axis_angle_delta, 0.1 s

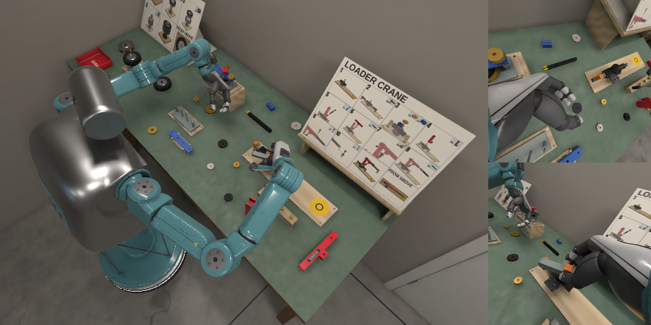R 511 -391 178, -1 43 -90, 91 38 17, 11, tips 16 35 124, 24 61 125, 7 60 125. L 543 -86 149, -63 -58 -52, -72 19 67, 34, tips 15 -23 125, 24 -71 125, 7 -71 126. Base. Camera 77 -740 1043, 35 39 -85, 74 -68 0

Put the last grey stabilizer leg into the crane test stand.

right position: 1.0 -4.0 -3.4; rotation: 0.31 0.60 -0.74 9.2; gripper: 0.0; thumb: 0.1 1.9 -0.7; index: -0.1 -0.7 -0.2; middle: -0.1 -1.0 -0.4
left position: 0.0 0.0 0.0; gripper: 3.4; thumb: 0.0 0.0 0.0; index: 0.0 0.0 0.0; middle: 0.0 0.0 0.0
base: 0.0 0.0 0.0
